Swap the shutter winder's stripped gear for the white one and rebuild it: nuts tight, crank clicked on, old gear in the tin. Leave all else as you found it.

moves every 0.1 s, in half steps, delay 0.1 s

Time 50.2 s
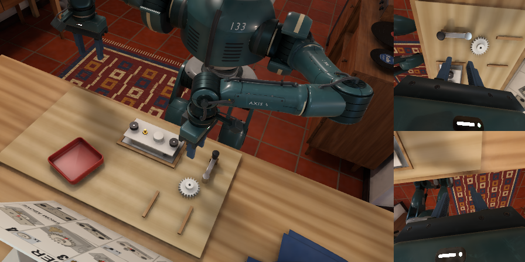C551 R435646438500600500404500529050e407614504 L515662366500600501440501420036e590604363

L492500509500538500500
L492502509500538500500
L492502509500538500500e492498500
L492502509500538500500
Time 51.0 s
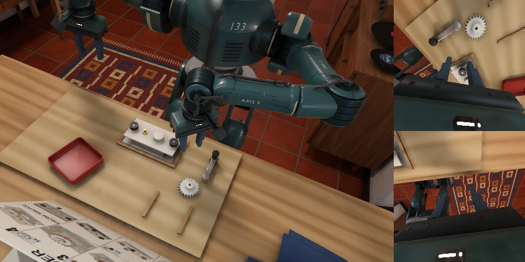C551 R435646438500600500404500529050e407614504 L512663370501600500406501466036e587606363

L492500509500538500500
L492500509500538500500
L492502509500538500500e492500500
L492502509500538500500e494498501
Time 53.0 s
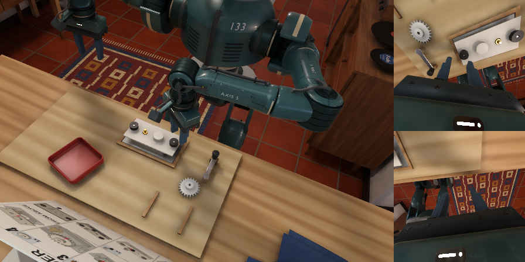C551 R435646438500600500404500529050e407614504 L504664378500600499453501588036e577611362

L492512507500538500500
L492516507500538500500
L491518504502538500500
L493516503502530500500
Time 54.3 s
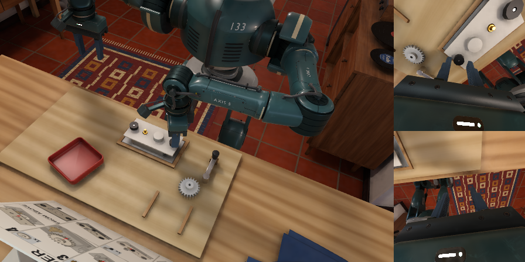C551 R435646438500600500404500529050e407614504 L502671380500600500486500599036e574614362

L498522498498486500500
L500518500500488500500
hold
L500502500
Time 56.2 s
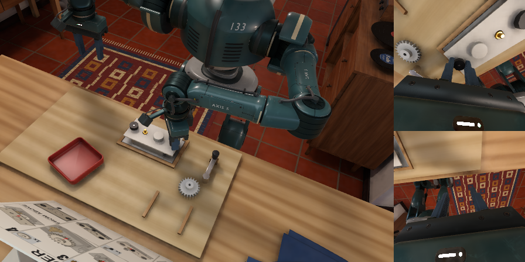C551 R435646438500600500404500529050e407614504 L502675380501600499471501596025e574617362

L500500500500466500500e502490500
L500500500500462500500
L500500500500462500500
L500500500500462500500
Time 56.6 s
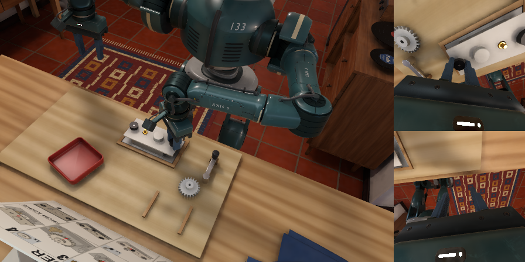C551 R435646438500600500404500529050e407614504 L502675380501600499447501585025e574616362

L500500502500462500500
L500500502500462500500
L500500502500462500500
L500500502500462500500
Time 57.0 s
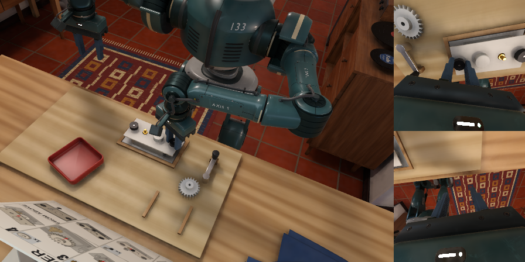C551 R435646438500600500404500529050e407614504 L502675380501600500425501567025e574616362

L500500502500462500500
L500502502500462500500
L500502502500462500500e502492500
L500502502500464500500
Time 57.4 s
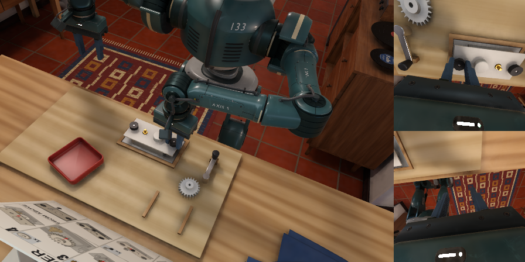C551 R435646438500600500404500529050e407614504 L502675380501600500410501543025e574615362

L500502502500464500500
L500502502500462500500
L500502502500462500500
L500502502500462500500
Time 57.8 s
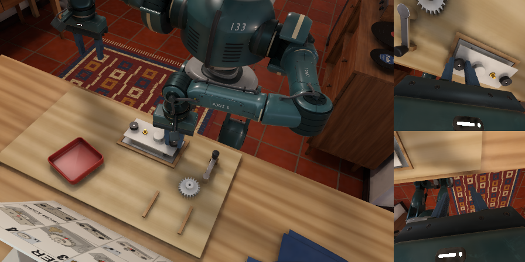C551 R435646438500600500404500529050e407615504 L502675380501600500401501517025e574614362

L500502502500464500500
L500502502500464502500
L500502502500462502500
L500502502500462500500e502492500
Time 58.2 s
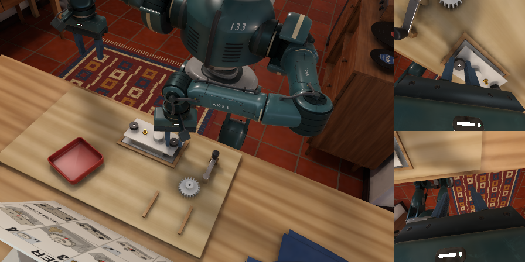C551 R435646438500600500404500529050e407615504 L502675380501600500401501489025e574614362

L500502502500462500500
L500502500500464500500
L500500500500464500500
L500502500500462500500
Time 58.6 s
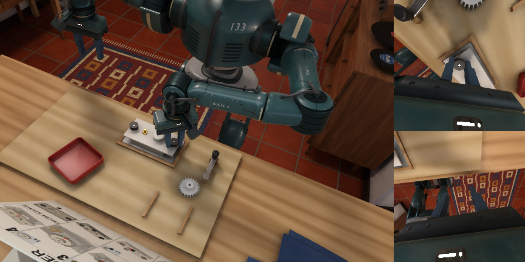C551 R435646438500600500404500529050e407615504 L501675380501600500407501462025e574613362

L500502500500462500500
L500502500500462500500
L500502500500464500500
L500502500500470500500
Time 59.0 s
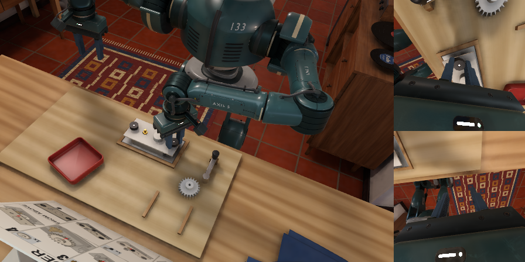C551 R435646438500600500404500529050e407614504 L501675380501600501419501441025e574613362

L500502500500478500500
Le502492500
hold
L500502500500500500500
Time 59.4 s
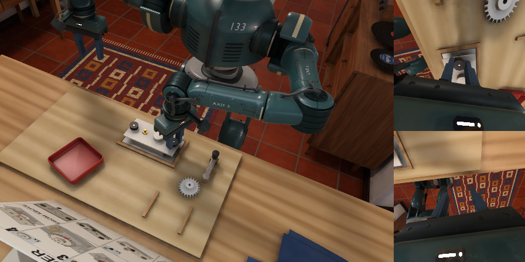C551 R435646438500600500404500529050e407614504 L501675380501600501428501431025e574612362

hold
L500502500500496500500
L500502500500478500500
L500502500500456500500
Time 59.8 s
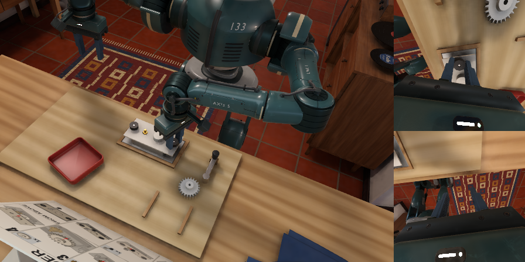C551 R435646438500600500404500529050e407614504 L501675380501600501433501426025e574612362

L500502500500428500500
L500502500500404500500e500490502
L500502502500394500500
L500502502500394500500
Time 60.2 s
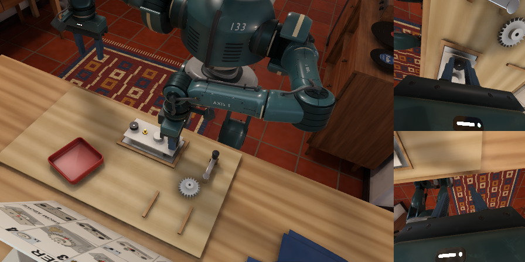C551 R435646438500600500404500529050e407615504 L501675380500600501490501401025e574611363

L500502502500394500500
L500502500500394500500e500488502
L498502500500392500500
L498502500500394500500
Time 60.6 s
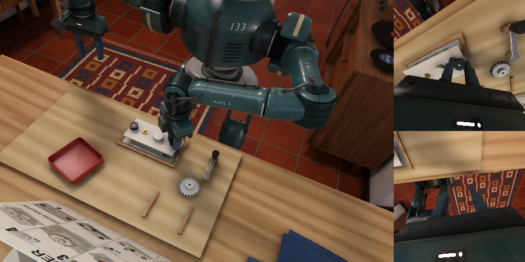C551 R435646438500600500404500529050e407614504 L501675380499600501562501422025e574609363

L500502500500392500500e497486503
L500502500500392500500
L500502500500392500500
L500502500500392500500
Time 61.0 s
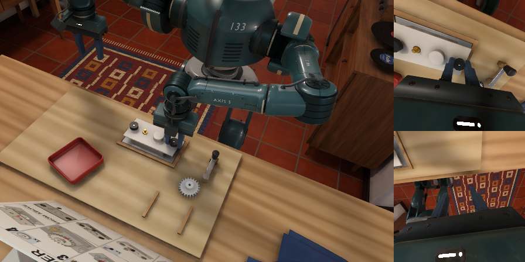C551 R435646438500600500404500529050e407614504 L501675380499600500599501490025e574606364

L500502500500394500500e495484505
L500500498500398500500
L500500498500414500500
L500500498500436500500
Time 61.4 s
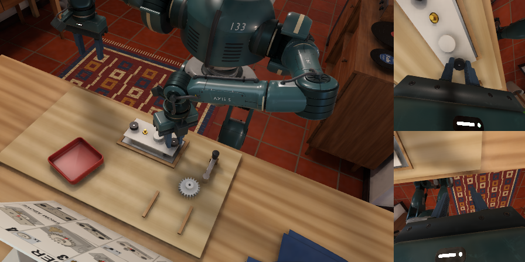C551 R435646438500600500404500529050e407614504 L501675379499600499582501558025e573603364

L500500500500466500500
hold
hold
L500498500
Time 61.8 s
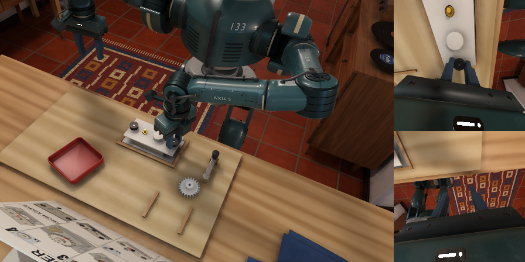C551 R435646438500600500404500529050e407614504 L501675379499600499572501569025e573603364

L500496500
hold
hold
L500496500500500498514
L500496500500500498509
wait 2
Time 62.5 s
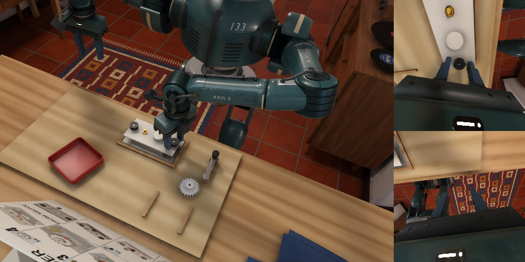C551 R435646438500600500404500529050e407614504 L501674379500600499572501569039e573603365

hold
hold
hold
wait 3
L500500500500512500500
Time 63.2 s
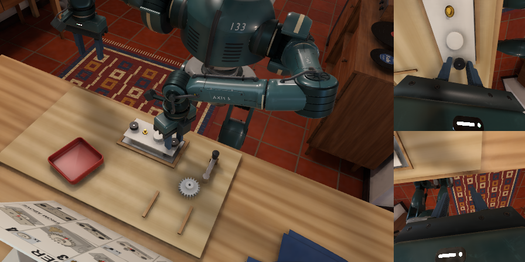C551 R435646438500600500404500529050e407614504 L501674379500600499572500569034e573603365

L500500500500532500500e500500500
L500500500500560500500
L500500498500588500500
L500502498502604500500e503512497
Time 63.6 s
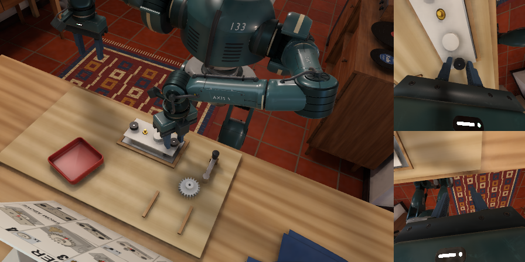C551 R435646438500600500404500529050e407614504 L501674379500600499590500543034e573604364

L500500500500608500500
L500500500500608500500
L500500500500610500500
L500500500500610500500e503512497
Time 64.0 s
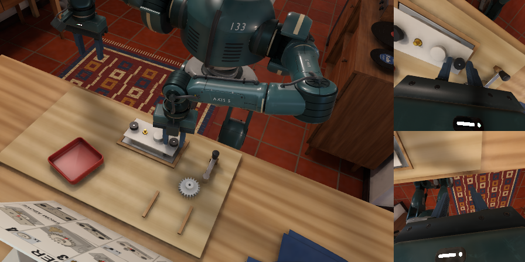C551 R435646438500600500404500529050e407614504 L501675379500600500594501466034e574608363

L500500500500610500500
L500500500500610500500
L500500500500610500500e502508498
L500502500500610500500
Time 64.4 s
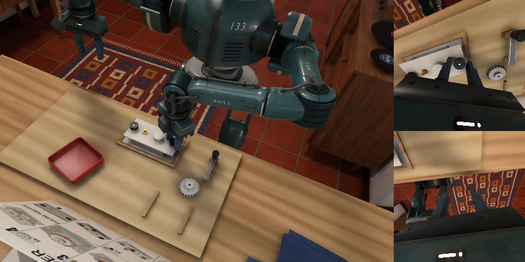C551 R435646438500600500404500529050e407614504 L501674380500600501540501409034e574610363

L500502500500610500500
L500502500500610500500e502506498
L500500500500610500500
L500500500500610500500
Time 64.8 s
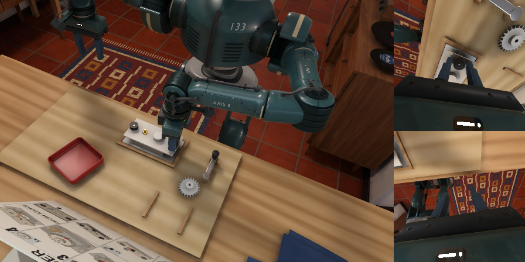C551 R435646438500600500404500529050e407614504 L501675380500600501462501407034e574612362

L500500500500610500500
L502500498500610500500e502506498
L500500500500610500500
L500500502498612500500
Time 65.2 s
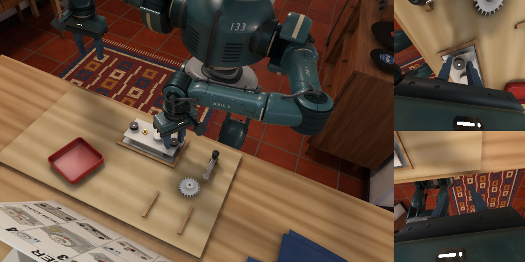C551 R435646438500600500404500529050e407614504 L502675380501600501407501464034e574614362

L500502502500610500500e498508500
L500500500500610500500
L500500500500610500500
L500500500500610500500e500502500
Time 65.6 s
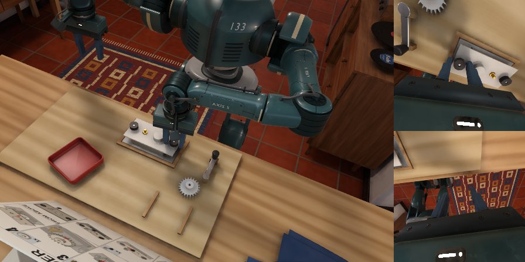C551 R435646438500600500404500529050e407614504 L502675380501600500409501542034e574616362

L500502500500610500500
L500500500500598500500
L500500500500576500500
L500500498500548500500
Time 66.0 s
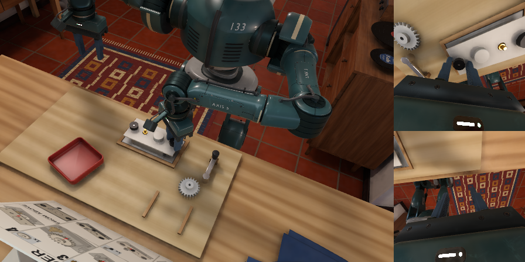C551 R435646438500600500404500529050e407615504 L502675380501600499462501592034e574617362

L500500500500522500500
hold
hold
L500500500502498500466
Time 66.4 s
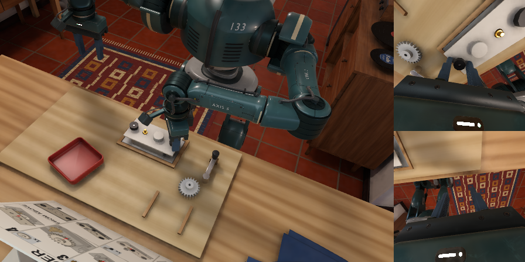C551 R435646438500600500404500529050e407615504 L502675380501600499477501597034e574617362

hold
L500500500500500500500
hold
hold
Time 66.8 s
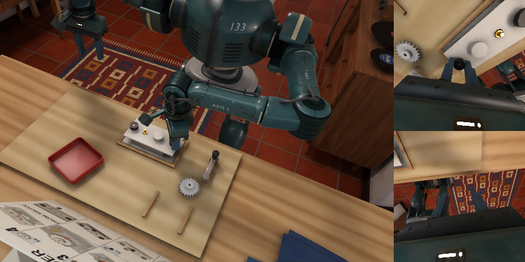C551 R435646438500600500404500529050e407615504 L502675380500600500476500597026e574617362

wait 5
L498500500500478500500e502490500
L498500500500452500500
L498500500500422500500
L498498500498402500500
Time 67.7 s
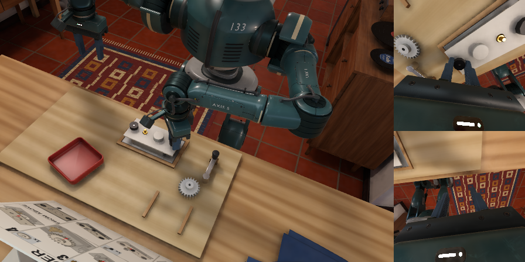C551 R435646438500600500404500529050e407615504 L502675380501600500455500589026e574616362

L498498500498390500500
L500498500498388500500e502488500
L500498500498390500500
L500498500500388500500
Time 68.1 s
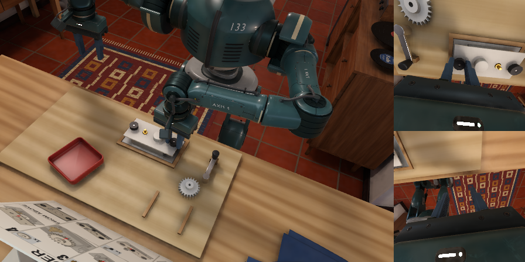C551 R435646438500600500404500529050e407614504 L502675380501600500405500531026e574615362

L500498500500390500500e498492502
L500498498500390500500
L500498498500390500500e500486502
L500498498500388500500
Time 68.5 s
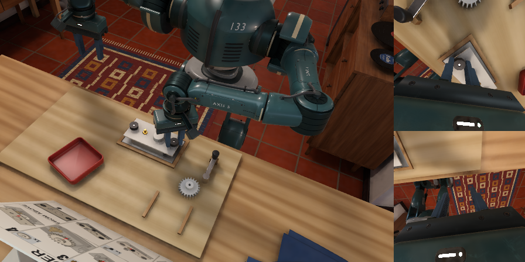C551 R435646438500600500404500529050e407614504 L501675380500600500412500453026e574613362

L500498498500390500500
L500498498500390500500e500488502
L500496498500390500500
L502496500500390500500
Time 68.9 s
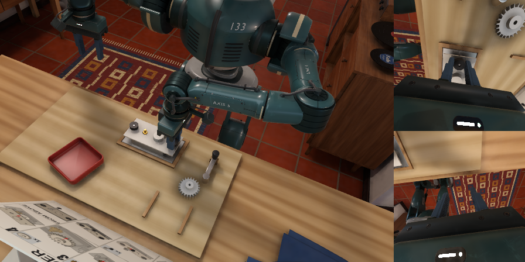C551 R435646438500600500404500529050e407614504 L501675380500600500473500404026e574611363

L502496500500388500500e500488502
L502496500500388500500
L500496500500390500500
L500496500500392500500e497486503
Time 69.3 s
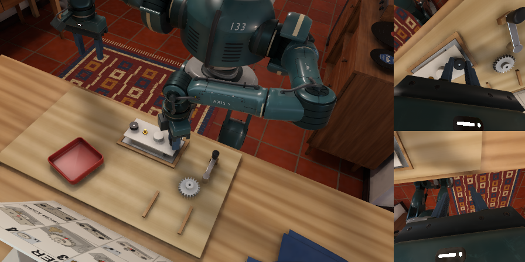C551 R435646438500600500404500529050e407614504 L501675380500600500551500414026e574609363

L500496500500390500500
L500496500500388500500e499482504
L500496500500390500500
L500494500500392500500
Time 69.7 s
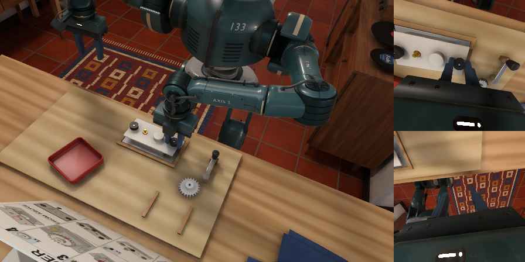C551 R435646438500600500404500529050e407614504 L501675379500600500597500478026e574606364

L500494500500390500500e497480505
L500494502500392500500
L500494502500412500500
L500494500500438502500
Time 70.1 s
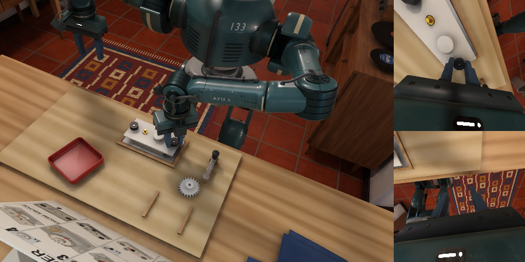C551 R435646438500600500404500529050e407614504 L501675379500600500585500552026e573603364

L500496500500466502500
hold
hold
hold
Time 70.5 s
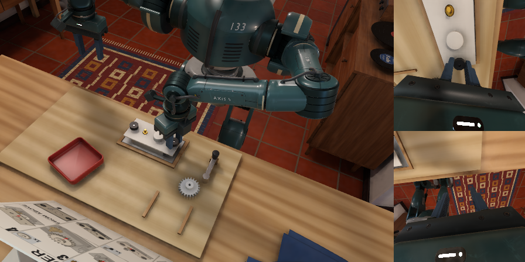C551 R435646438500600500404500529050e407614504 L502675379500600500572500569026e573603364

L498494500500500500515
L498494500500500500509
hold
hold
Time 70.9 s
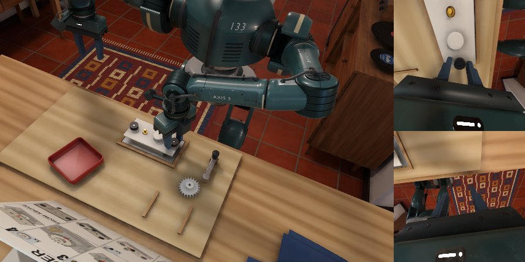C551 R435646438500600500404500529050e407614504 L501674379500600500572501569035e573603365

L502502500
hold
L502502500500512500500
L500502500500532500500
L500500500500558500500e502504498
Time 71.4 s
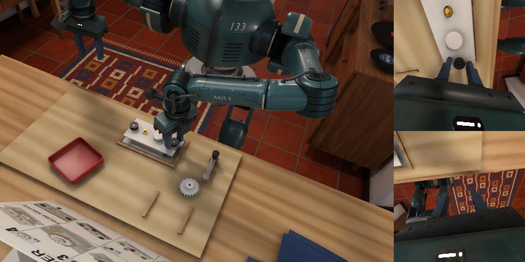C551 R435646438500600500404500529050e407614504 L501674379500600500579501561035e573603364

L500500500500584500500
L500500500500600500500
L500502500500606500500e503512497
L500502500500606500500
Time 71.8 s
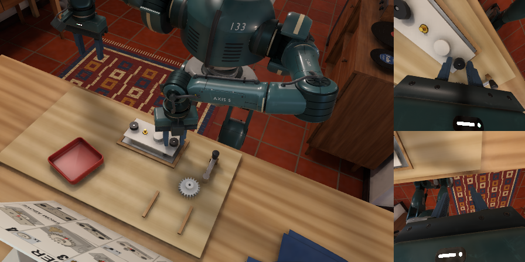C551 R435646438500600500404500529050e407614504 L501674379499600500600501498035e574606364

L500500500500606500500
L500500500500606500500e500510498
L500500500500606500500
L500500500500608500500
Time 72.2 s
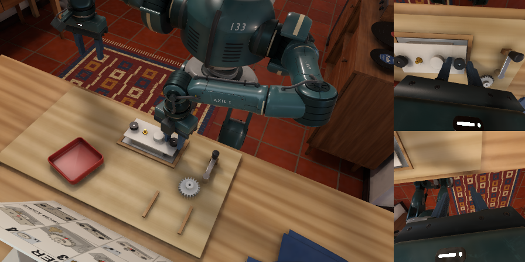C551 R435646438500600500404500529050e407615504 L501674380499600501570501428035e574608363

L500500500500606500500
L500502500500606500500e498504500
L500500500500606500500
L500498500500606500500
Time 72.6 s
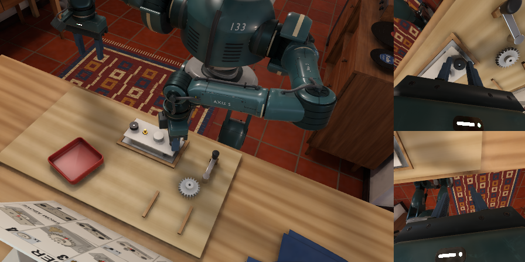C551 R435646438500600500404500529050e407614504 L501674380500600501499501400035e574610363

L500500500500606500500
L500502500500606500500e498506500
L500502500498606500500
L500500500498606500500
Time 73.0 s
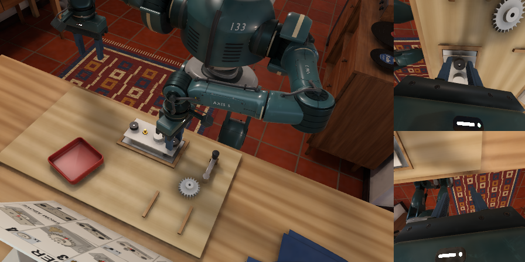C551 R435646438500600500404500529050e407615504 L501674380501600500429501429035e574612362

L500500500500606500500
L500500500500606500500e502506498
L500502498500606500500
L500502500500608500500
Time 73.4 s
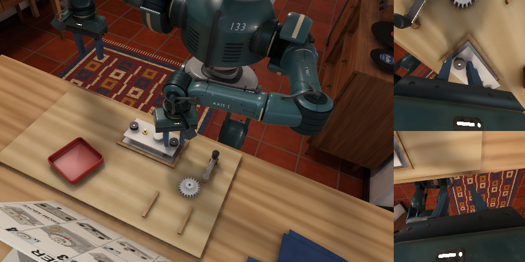C551 R435646438500600500404500529050e407614504 L502674380501600500400501500035e574614362

L500502500500606500500e498508500
L500500500500606500500
L500502500500606500500
L500502500500606500500e500502500
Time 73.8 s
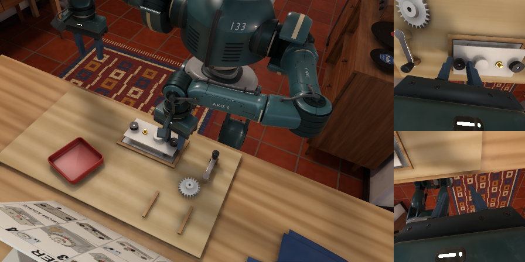C551 R435646438500600500404500529050e407614504 L502675380501600499422501563035e574616362

L500500500500606500500
L500500500500594500500
L500502500500574500500
L498500500500546500500
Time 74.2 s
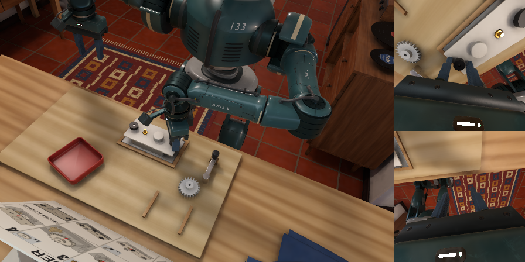C551 R435646438500600500404500529050e407614504 L502675379500600499488501599035e574617362

L498500500500522500500
L500500500
hold
L500500500500498500466
hold
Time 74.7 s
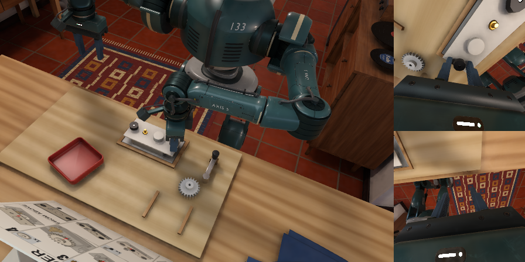C551 R435646438500600500404500529050e407614504 L502675379500600499497501600035e574617362

hold
hold
hold
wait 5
L500500500500478500500
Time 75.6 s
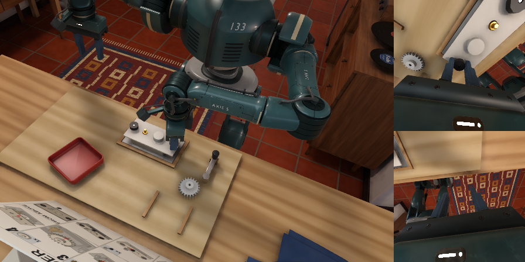C551 R435646438500600500404500529050e407614504 L501675379500600499497501600025e574617362

L500500500500452500500e502490500
L500500500500424500500
L502500500500402500500
L502498500500392500500
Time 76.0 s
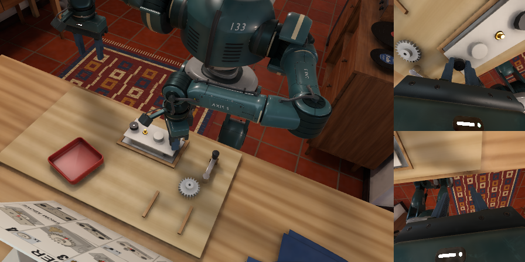C551 R435646438500600500404500529050e407615504 L502675379501600499457501590025e574616362

L502498500500390500500e502492500
L502498500500390500500
L502498502500390500500
L502498502500390500500e502490500
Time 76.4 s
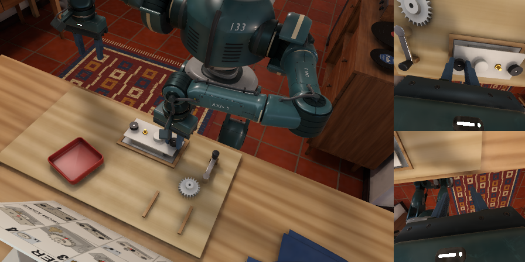C551 R435646438500600500404500529050e407615504 L502675380501600500405501531025e574615362

L500498502500390500500
L500498502500390500500
L500498502500390500500e500488502
L500496502500390500500
